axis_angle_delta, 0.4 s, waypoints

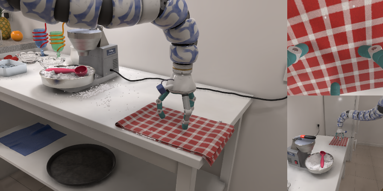R 570 -567 37, 0 0 -100, 68 73 0, 89, tips 0 -57 147, 43 25 146, -44 26 146. Camera -138 -893 406, 78 51 -36, 56 -83 3

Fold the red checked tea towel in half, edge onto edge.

position: -0.1 -3.0 1.1; rotation: 0.04 0.02 -1.00 4.6; gripper: 5.8; thumb: 0.0 1.4 0.0; index: -1.5 -0.8 0.0; middle: 1.5 -0.9 0.0
